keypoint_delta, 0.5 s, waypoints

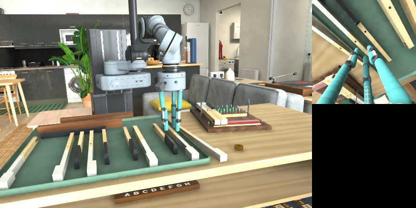R 50 263 818, 0 100 0, -97 0 -24, 32. Base. Camera 303, -1 21 98, 100 4 0

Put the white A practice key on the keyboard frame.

R500505500495500499504500501 B500500500
